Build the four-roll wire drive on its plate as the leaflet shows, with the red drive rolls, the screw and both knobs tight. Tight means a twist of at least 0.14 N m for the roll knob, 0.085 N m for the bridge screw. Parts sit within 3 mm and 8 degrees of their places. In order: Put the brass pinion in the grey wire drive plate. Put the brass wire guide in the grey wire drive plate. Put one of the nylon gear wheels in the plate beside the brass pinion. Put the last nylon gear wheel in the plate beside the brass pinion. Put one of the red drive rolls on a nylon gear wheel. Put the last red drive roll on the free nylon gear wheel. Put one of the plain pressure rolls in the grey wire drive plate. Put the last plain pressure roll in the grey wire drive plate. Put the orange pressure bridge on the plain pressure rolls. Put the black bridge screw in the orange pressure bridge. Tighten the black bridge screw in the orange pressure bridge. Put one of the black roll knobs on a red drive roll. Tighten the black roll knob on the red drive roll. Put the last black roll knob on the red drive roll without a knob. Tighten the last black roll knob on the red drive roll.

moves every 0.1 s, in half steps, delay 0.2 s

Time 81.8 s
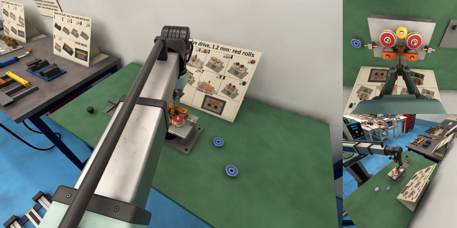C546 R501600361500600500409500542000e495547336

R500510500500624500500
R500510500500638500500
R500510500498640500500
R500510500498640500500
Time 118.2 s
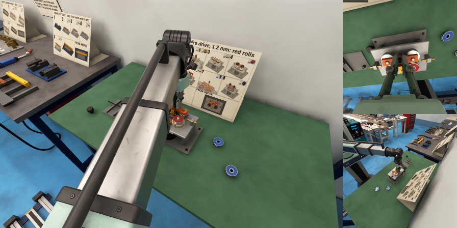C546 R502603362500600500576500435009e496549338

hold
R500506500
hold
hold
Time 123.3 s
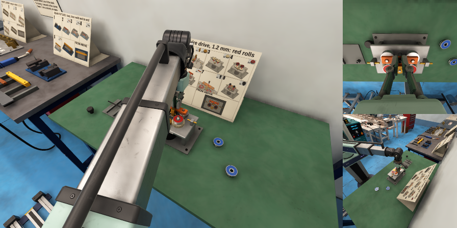C546 R501603362499600500586501449009e496549337

R502504498500552500500
R502504498500550500500
R502504498500548500500
R500504500500534500500
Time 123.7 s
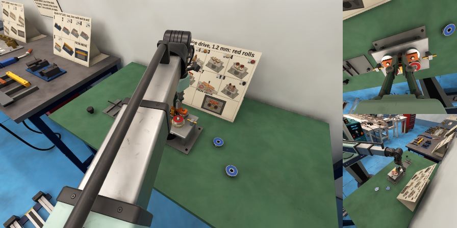C546 R502603362499600500567501426009e496549337

R500504500
hold
hold
R500504500500500500508
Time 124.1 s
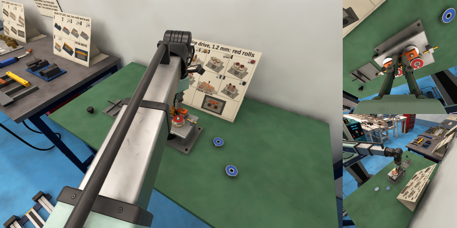C546 R502603361499600500550501413008e496549337

hold
hold
hold
hold
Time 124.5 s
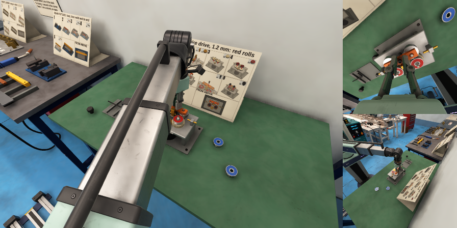C546 R502603361499600501549501413017e496549337

R500496500
R500490500
hold
R500492500
hold
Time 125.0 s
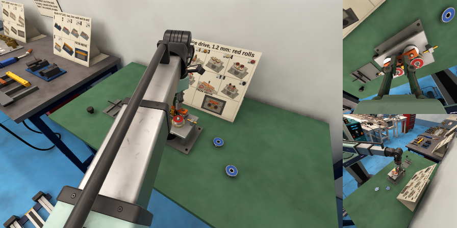C546 R502602361500600500549501413016e496548337

hold
hold
R500500502500484500500
R500500502500468500500
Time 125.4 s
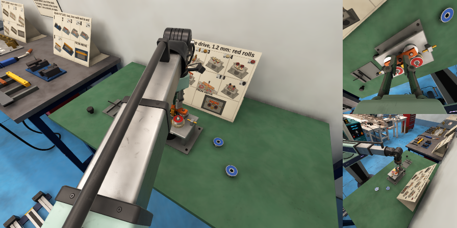C546 R502601361499600500549501413017e496548337

R500500502500456500500
R498500502500452500500
R498500502500452500500
R498500502500452500500
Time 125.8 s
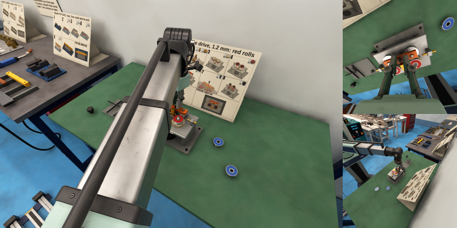C546 R502601362499600500564501424016e497548337

R498500500500452500500
R498500500500452500500
R498500500500452498500
R498500502500452498500
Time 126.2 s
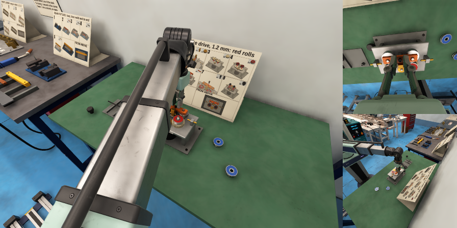C546 R502601362499600500584501446016e496548338

R498500502500452500500
R498500502500452500500
R498500500500450500500
R498502500500454500500
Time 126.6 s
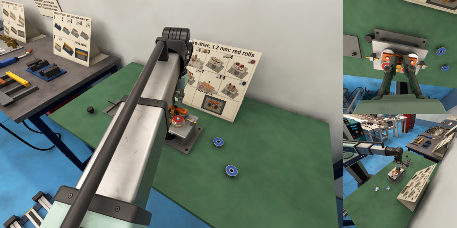C546 R501601362500600500596500472016e496547338

R500508500500468500500
R500514500
R500514500
hold
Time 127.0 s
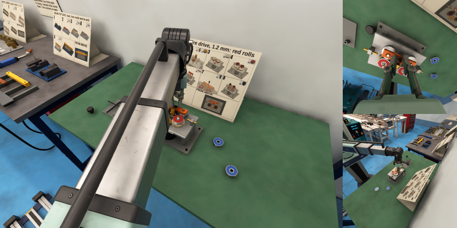C546 R501602362500600500600500497016e496548338

hold
R500504500500500500492
R500504500500500500492
R500504500500500500493
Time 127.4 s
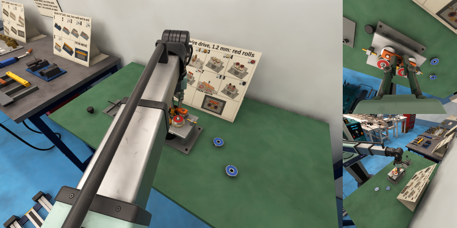C546 R501603362500600500600500497016e496549338

R500502500500500500497
hold
hold
R500504500500504500500
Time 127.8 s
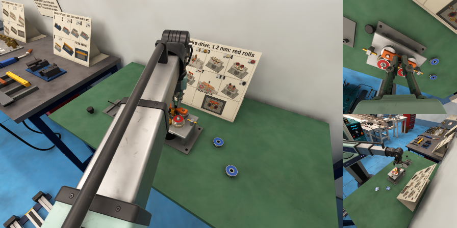C546 R501603362500600500600500498009e495549338

R500504500500514500500
R502504498500528500500
R502506498500538500500
R502506498500542500500
R502506498500542500500
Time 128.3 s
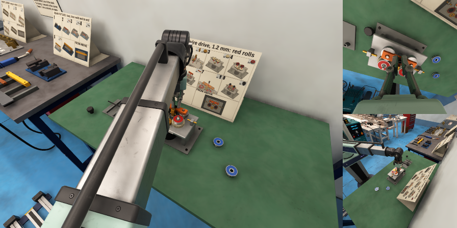C546 R501603362500600500599500488008e495549338

R502506500498542500500
R502506500498542500500
R502506500500544500500
R502506500500544500500
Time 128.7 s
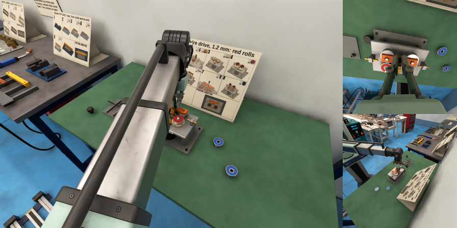C546 R501603362500600500594500465008e496549338

R502506500500544500500
R502506500500544500500
R502506500500544500500
R502506500500544500500
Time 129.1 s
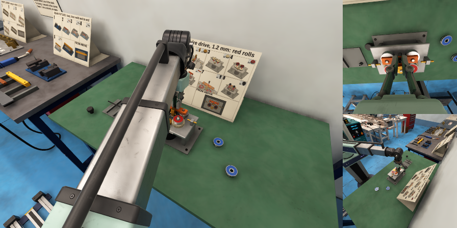C546 R501603362500600500582500443009e496549338

R502506500500540500500
R502506500500530500500
hold
hold
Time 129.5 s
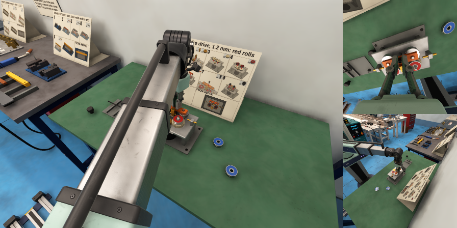C546 R502603361500600500566500425009e496549338

hold
R500506500500500500507
hold
hold
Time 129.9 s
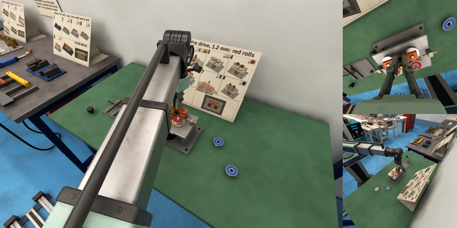C546 R502603361500600500562500422009e496549337

hold
R500504500
R500498500
R500492502
R500490502
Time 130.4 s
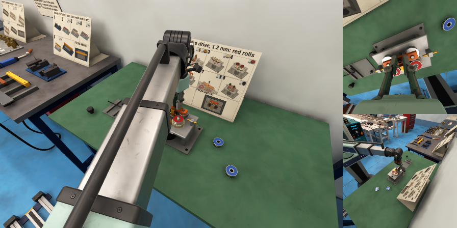C546 R502603361500600500563500422015e496549337

hold
hold
hold
R500498500500488500500
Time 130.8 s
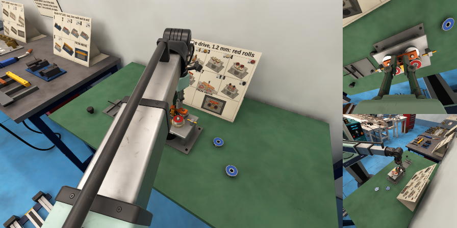C546 R502602362500600500563500422016e496548338

R500496500500474500500
R500496500500462500500
R498498500500458500500
R498500500500458500500
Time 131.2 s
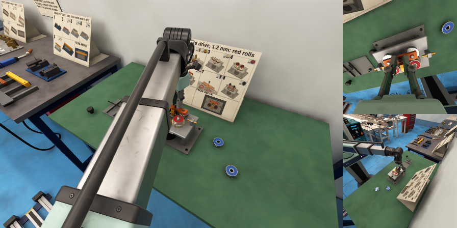C546 R502601362500600500569500428016e496548338

R498502502500460500500
R498502502500460500500
R498500502500460500500
R498500500500458500500
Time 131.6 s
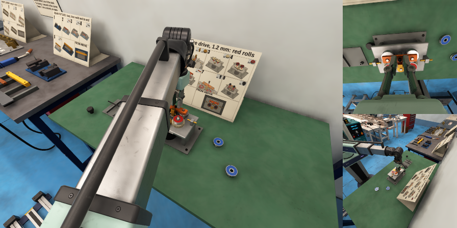C546 R502601362500600500585500447016e496547338

R500500500500458500500
R500500500500458500500
R498500500500460500500
R498500500500460500500
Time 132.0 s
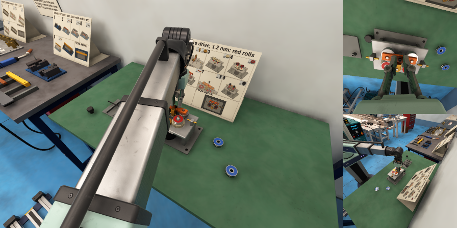C546 R501601362500600500596500471016e496547338

R498502500500462500500
R500508500500474500500
R500514500500486500500
R500514500
